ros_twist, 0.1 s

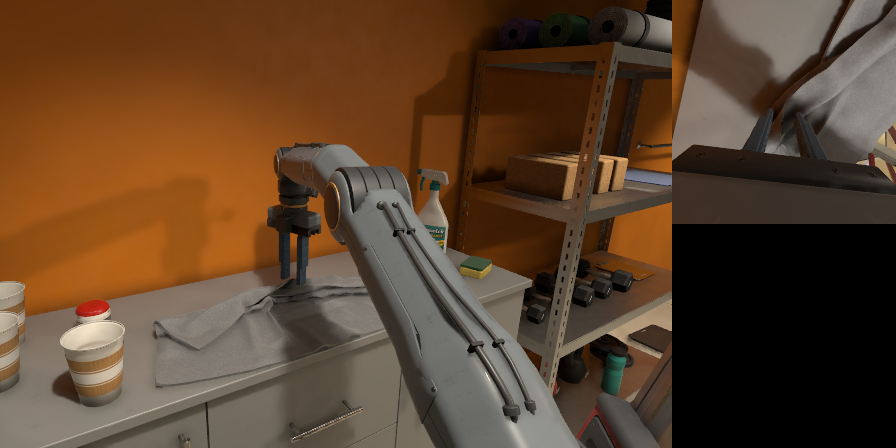R 468 -702 917, 1 0 -100, -90 43 0, 40. Camera 190 274 1349, 17 -94 -28, -98 -19 3

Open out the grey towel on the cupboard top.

twist: {linear: {x: 0.001, y: -0.003, z: -0.022}, angular: {x: 0.00, y: 0.00, z: 0.00}}
gripper: {position: 0.040}
